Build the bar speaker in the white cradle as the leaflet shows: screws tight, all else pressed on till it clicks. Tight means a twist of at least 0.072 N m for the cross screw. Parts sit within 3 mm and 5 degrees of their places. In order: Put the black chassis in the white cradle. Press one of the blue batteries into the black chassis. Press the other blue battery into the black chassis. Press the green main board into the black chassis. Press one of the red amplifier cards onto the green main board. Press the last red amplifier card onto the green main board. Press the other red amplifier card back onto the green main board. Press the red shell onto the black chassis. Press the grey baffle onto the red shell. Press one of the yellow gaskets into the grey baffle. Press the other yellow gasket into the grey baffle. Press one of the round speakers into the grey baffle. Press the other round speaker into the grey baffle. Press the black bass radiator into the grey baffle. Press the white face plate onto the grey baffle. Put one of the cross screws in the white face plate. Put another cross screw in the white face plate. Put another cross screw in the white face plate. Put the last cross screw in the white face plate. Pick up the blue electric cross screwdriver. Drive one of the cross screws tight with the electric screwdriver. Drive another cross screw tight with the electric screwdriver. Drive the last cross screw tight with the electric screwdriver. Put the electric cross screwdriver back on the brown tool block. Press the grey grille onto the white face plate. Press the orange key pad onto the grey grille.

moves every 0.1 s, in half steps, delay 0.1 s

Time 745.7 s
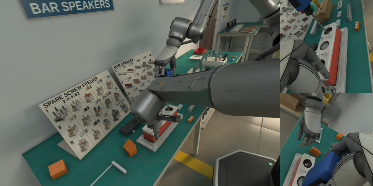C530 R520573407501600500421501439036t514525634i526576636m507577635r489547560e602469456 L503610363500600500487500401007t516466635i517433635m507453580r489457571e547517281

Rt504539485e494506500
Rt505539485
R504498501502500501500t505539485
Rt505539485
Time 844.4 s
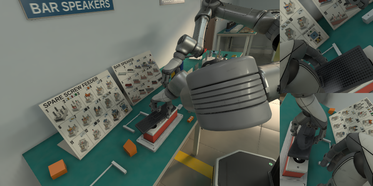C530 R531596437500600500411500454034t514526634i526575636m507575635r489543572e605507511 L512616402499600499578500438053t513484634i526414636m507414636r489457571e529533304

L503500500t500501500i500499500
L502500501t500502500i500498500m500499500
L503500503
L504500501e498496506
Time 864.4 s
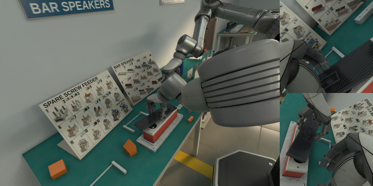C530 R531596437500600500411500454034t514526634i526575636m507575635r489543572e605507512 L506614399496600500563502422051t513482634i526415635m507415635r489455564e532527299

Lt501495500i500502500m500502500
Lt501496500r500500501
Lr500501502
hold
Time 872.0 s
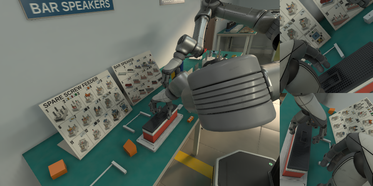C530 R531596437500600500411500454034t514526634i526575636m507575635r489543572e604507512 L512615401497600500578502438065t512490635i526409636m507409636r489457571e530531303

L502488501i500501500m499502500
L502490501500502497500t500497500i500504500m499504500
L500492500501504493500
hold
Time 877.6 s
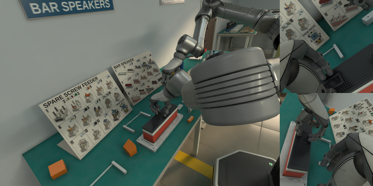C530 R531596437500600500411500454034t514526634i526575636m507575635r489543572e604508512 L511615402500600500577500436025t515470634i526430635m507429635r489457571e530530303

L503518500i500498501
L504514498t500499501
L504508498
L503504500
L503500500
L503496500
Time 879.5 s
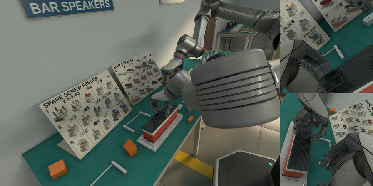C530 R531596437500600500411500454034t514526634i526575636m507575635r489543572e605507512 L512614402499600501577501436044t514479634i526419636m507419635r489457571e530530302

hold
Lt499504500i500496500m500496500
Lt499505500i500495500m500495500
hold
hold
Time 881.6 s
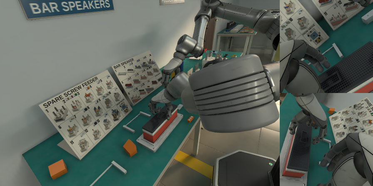C530 R531596437500600500411500454034t514526634i526575636m507575635r489543572e605507512 L512617402500600501577501436066t512490634i526408636m507408635r489457571e530532303

L503502500
L503500500
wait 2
Lt500497500i500503500m500503500
L503496500i500501500m500501500r500500499
Lt500499500m500501500r500500501
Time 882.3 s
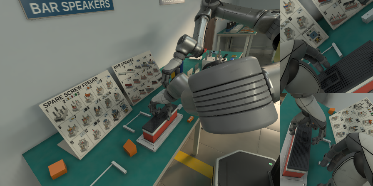C530 R531596437500600500411500454034t514526634i526575636m507575635r489543572e605507512 L512618402500600501577501436063t512489634i526410636m507409635r489457571e530533303

Lt500499500i500501500m500501500r500500501
Lt500498500i500502500m500502500r500500499
Li500503500m500503500r500500499
Lt500499500i500500499m500501500r500500501
Lt500497500i500501500m500501500r500500499
hold
Lm500501500r500500497
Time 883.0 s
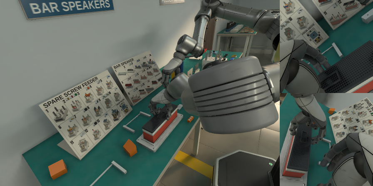C530 R531596437500600500411500454034t514526634i526575636m507575635r489543572e604507512 L512617401500600501577501436058t513486634i526412635m507412635r489457571e530532302

Lt500497500i500502500
Lr500499498
Lm500502500
hold
hold
Lm500501500
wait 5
L502496501
L502494501
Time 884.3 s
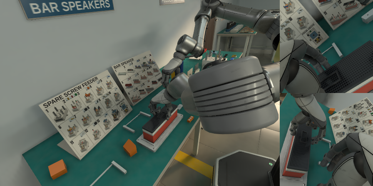C530 R531596437500600500411500454034t514526634i526575636m507575635r489543572e604507512 L512617402500600501577501436058t513486634i526412636m507412635r489456567e530532302

hold
L503494503
hold
L503494500
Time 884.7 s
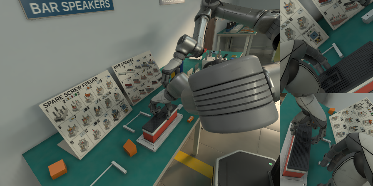C530 R531596437500600500411500454034t514526634i526575636m507575635r489543572e604507512 L512617402499600501577501436058t512487634i526413636m507412636r489456567e530532303

hold
Lt500496500
hold
Lt500497500
Lt500499500i500501500
Lt500501500i500499500m500499500
Lt500501500
Lt500501500i500499500m500498500
Lt500502500i500498500
Lm500498500
Li500498500r500500501
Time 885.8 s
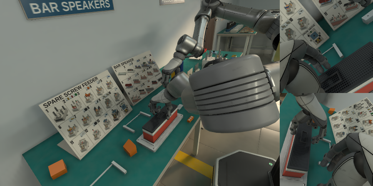C530 R531596437500600500411500454034t514526634i526575636m507575635r489543572e604507512 L512616402499600501577501436063t512489634i526410636m507410635r489456568e530532302

Lr500501503
L502490501
L502480501t500501500i500499500m500499500e500484506
L503470500r500500501e503476503
L501462498500502500500r500500501e505474497
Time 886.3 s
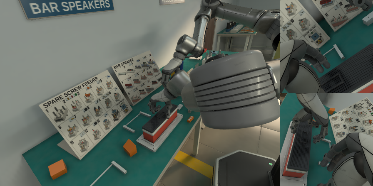C530 R531596437500600500411500454034t514526634i526575636m507575635r489543572e605507511 L512613402500600501577501436064t512489634i526409636m507409635r489457570e530529302

L495462493500508500500e511472488
L486468488499514502500
L479474482500520500500
L476476479500524500500
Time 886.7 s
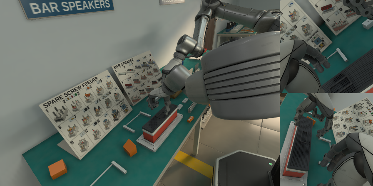C530 R531596437500600500411500454034t514526634i526575636m507575635r489543572e605507511 L509606399499600501570501429064t512489634i526409636m507409635r489457571e534523298

L474478475498526499500
L473476476498528499500
L473478476500526500500
L474478478500526500500
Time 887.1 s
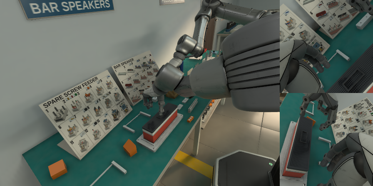C530 R531596437500600500411500454034t514526634i526575636m507575635r489543572e605507511 L502602393500600500555500416065t512489634i526409636m507409635r489457571e538516293

L474480478500526500500
L474484478500526500500e505452518
L476488479498526499500e502452525
L476488482497526500500e499464526
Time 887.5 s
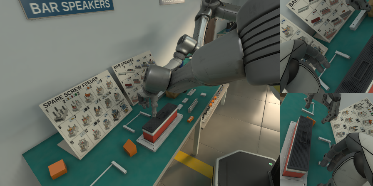C530 R531596437500600500411500454034t514526634i526575636m507575635r489543572e605507512 L496599388501600501535500406065t512489634i526409636m507409635r489457571e540507295

L479492482499526502500e495484517
L482492481499526502500e493506508
L482494481497526500500e492522501
L482494481498528499500e487532499
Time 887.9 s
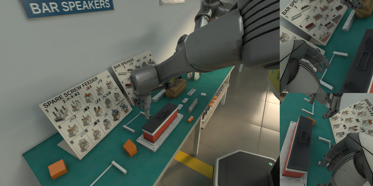C530 R531596437500600500411500454034t514526634i526575636m507575635r489543572e605507511 L491598384500600500519500402065t512490634i526409636m507409635r489457571e540507296

L480494483500528500500
L480494483500528500500
L482494481498526499500
L482494481498526499500
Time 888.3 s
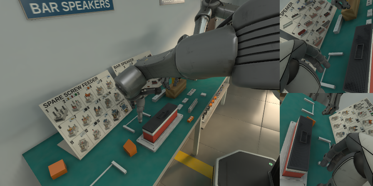C530 R531596437500600500411500454034t514526634i526575636m507575635r489543572e605507512 L486597380500600500498500400065t512489634i526409636m507409635r489457571e538513295

L480494483500524500500
L482496484500522500500
L486496485499518502500
L489496491499516502500
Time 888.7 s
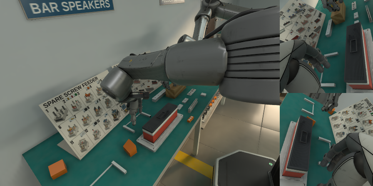C530 R531596437500600500411500454034t514526634i526575636m507575635r489543572e605507512 L482597376500600500481500402065t512489634i526409636m507409635r489457571e535517297

L492496493498512499500
L497496495498508499500
hold
hold
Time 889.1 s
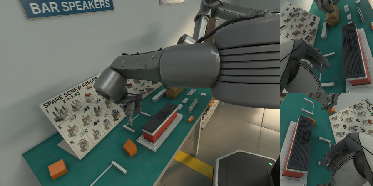C530 R531596437500600500411500454034t514526634i526575636m507575635r489543572e605507512 L481596375501600500475500403065t512489634i526409636m507409635r489457571e534518298

hold
R506500500500504500500 L502498501
R507502495500508500500
R509506492500510500500
R512508492500514500500t500501500
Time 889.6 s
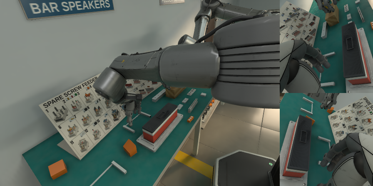C530 R532596436500600500410501457034t514526634i526575636m507575635r489543572e604509512 L480596375501600500475500403065t512489634i526409636m507409635r489457571e534519299

R515510489499518502500
R516510485500520503500
R519514482502522501500
R520516480500526500500e478518483
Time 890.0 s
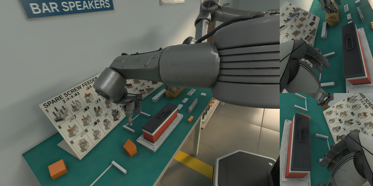C530 R534599434500600500405500470033t515526634i526575636m507575635r489543572e602515512 L481596375501600500475500403065t512489634i526409636m507409635r489457571e534519299

R520516480500528500500e476518482
R520516480500528500500e475520480
R521516482500528500500
R521516482500526500500i500499500m500499500
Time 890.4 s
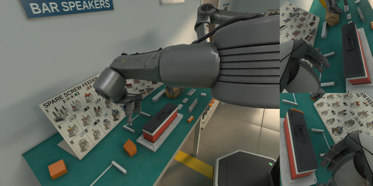C530 R538603429500600500400500491033t515526634i526575636m507575635r489543572e597519508 L480596375501600500475500403065t512489634i526409636m507409635r489457571e534518299

R520516480503526500500
R520516480503528500500
R521516479500528500500
R521516479500528500500t500501500
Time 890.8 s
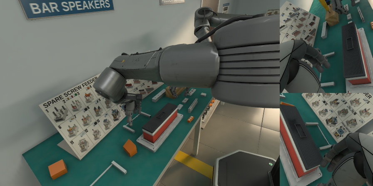C530 R543607424500600500401500514032t515526634i526574636m507574635r489543572e591523501 L480596375501600500475500403065t512489634i526409636m507409635r489457571e534518299

R520518480500528500500e471516461
R520518480500528500500
R519518482502528501500
R517518483503528500500i500499500m500499500
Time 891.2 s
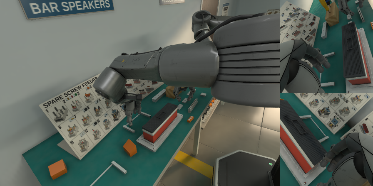C530 R546611421500600500405500532031t515527634i526574636m507574635r489543572e585527493 L480596375501600500475500403065t512489634i526409636m507409635r489457571e534518299

R516520485501528498500
R518522486500526500500t500501500
R519534485502526501500e479534460
R519548482502524501500i500499500e479542455
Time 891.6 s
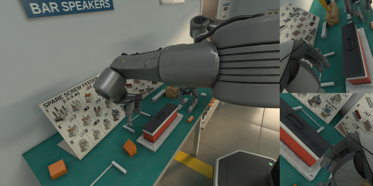C530 R549616417500600500414500551030t515528634i526574636m507574635r489543572e581534485 L480596375501600500475500403065t512489634i526409636m507409635r489457571e534518299

R516554482502520501500
R512554486502518501500
R509548492502514501500
R508538494502510501500m500499500
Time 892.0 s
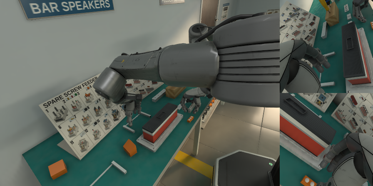C530 R552629414499600501423499564029t515528634i526573636m507574635r489543572e578544478 L480596375501600500475500403065t512489634i526409636m507409635r489457571e534518299

R505528497502508501500
R505518497499506502500
R504508498
R503502500500502500500
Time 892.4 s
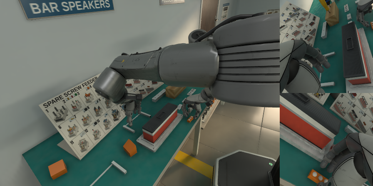C530 R553633413499600501426498568028t515528634i526573636m507573635r489543572e578549476 L480596375501600500475500403065t512489634i526409636m507409635r489457571e534518299

Re497494495
hold
hold
R500500503t500501500
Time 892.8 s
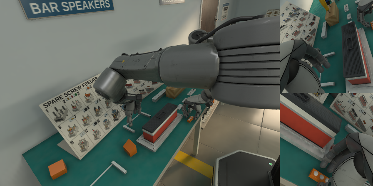C530 R553633413499600502427498568028t515528634i526573636m507573635r489543572e577548475 L480596375501600500475500403065t512489634i526409636m507409635r489457571e534519299

R502504504t500502500i500499500m500499500
R502506504
R502506501i500499500m500499500
R502508501
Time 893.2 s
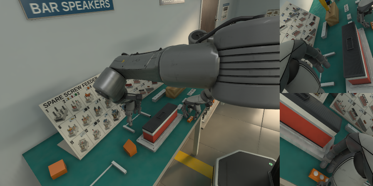C530 R552635414499600502427498568026t515530634i526572636m507572635r489543572e577549475 L480596375501600500475500403065t512489634i526409636m507409635r489457571e534519299

R503508500
R503506500
R502504501
R502502501
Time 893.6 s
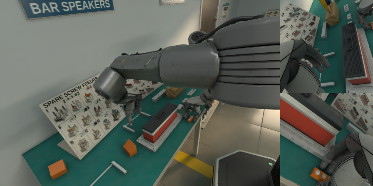C530 R552636413499600502427498568025t515530634i526572636m507571635r489543572e577550475 L480596375501600500475500403065t512489634i526409636m507409635r489457571e534519299

hold
hold
R503500500
hold
R503500500
hold
R504500501
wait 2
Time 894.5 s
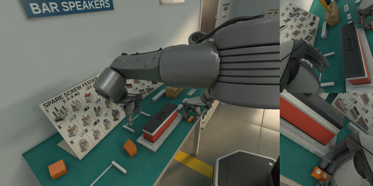C530 R553637413499600501427498568025t515531634i526572636m507571635r489543572e577551475 L480596375501600500475500403065t512489634i526409636m507409635r489457571e534519299

Rt500501500i500497500m500499500
Rt501504500i500495500m500495500
Rt500504499i500497499m500498499r500500499
Rt501509498i499496499m500496499r500500497
Rt501507498r500500497
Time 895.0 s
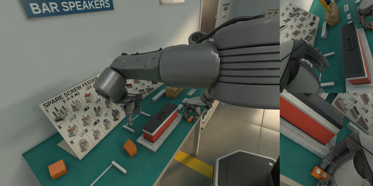C530 R553637413499600502427498568014t516536633i525567635m507567634r489543570e578551475 L480596375501600500475500403065t512489634i526409636m507409635r489457571e534519299

Rt500506499i500497500r500500497
Rt500505499i500497499m500498499r500500497
Rt500505499r500500497
Rt500505499i500496499m500497499r500500497
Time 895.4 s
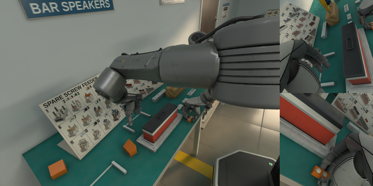C530 R553637413499600502427498568013t516537633i525566635m507567634r489543566e578551475 L480596375501600500475500403065t512489634i526409636m507409635r489457571e534519299

Rt500505498r500501497
Rt500505498r500501497
Rt500506499r500501497
Rt500506499i499497499
